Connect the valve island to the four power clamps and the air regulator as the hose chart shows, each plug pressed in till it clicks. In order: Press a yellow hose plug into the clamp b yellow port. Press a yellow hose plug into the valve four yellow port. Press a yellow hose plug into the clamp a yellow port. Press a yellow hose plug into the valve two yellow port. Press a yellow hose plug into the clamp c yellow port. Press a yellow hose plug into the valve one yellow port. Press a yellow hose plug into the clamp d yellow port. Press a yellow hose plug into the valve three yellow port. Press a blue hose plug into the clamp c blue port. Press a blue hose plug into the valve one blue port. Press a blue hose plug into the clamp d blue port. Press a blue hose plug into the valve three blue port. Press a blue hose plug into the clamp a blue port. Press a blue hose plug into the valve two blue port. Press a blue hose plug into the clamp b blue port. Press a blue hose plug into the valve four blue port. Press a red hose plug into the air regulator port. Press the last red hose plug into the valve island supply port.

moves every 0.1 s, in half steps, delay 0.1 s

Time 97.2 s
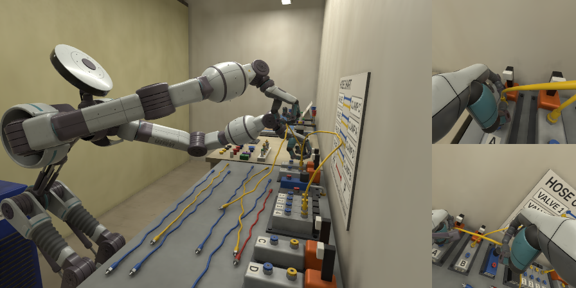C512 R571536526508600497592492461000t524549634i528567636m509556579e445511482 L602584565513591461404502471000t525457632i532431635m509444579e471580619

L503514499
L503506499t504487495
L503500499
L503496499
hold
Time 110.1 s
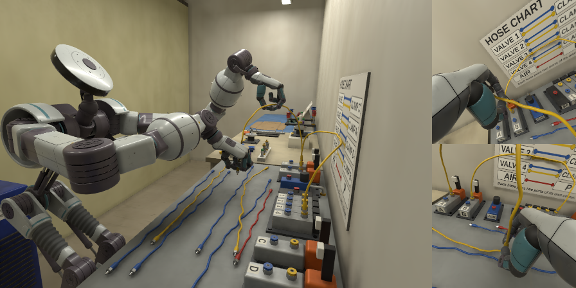C512 R523578503517592534588501453000t523542633i527569636m509556578e422543405 L558520526517599496405517525000t522450634i529436636m509444578e480548607

R557482420501530498500e496490494 L548502463497504495500
R558490420501530496500e497494497 L551500462498504493500
R558494420499530496500e501496503 L549500462498502493500
R557494418499532496500e504498506 L549500462498502493500
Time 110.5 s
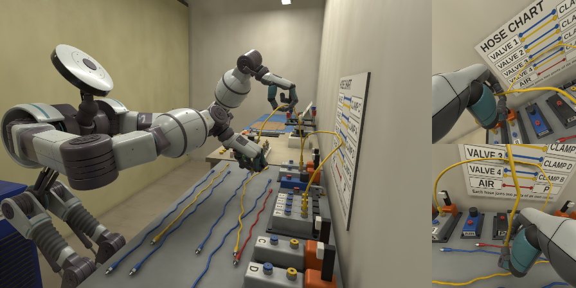C512 R538575483527591530574500433000t523542633i527569636m509556578e422541404 L570520517520598495406521528000t522450634i529436636m509444578e481546599

R559496419501532496500e508498509 L546500465498504493500
R558496420501530496500e511496512 L542500470497504495500
R555494424499530496500e512496515 L537500472497502495500
R551494429499528496500e515496518 L534500475497502495500
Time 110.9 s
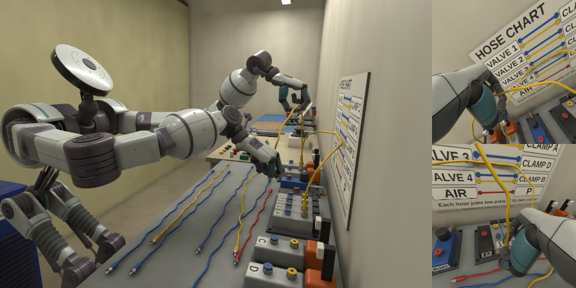C512 R550574465535590524557500418000t523542633i527569636m509556578e423541406 L579520510522597493407523530000t522450634i529436636m509444578e482543591

R544496443499524497500e511496516 L528500480497502495500
R537498453499518497500e513496517 L522500484499500496500
R527496465499514497500 L516500489499500496500
R517498476499510497500 L511500491
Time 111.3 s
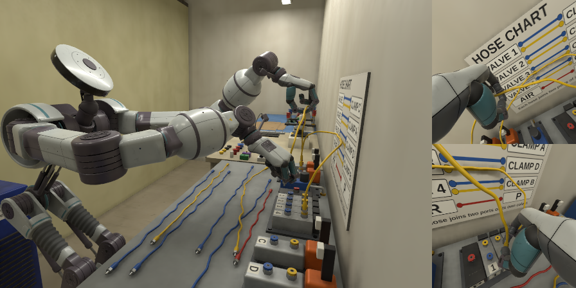C512 R557573456538590520547500412000t523542633i527569636m509556578e426540410 L584520507524597492408525530000t522450634i529436636m509444578e482542586

R508500488499506497500t503511495 L506500496
R503500497
hold
hold
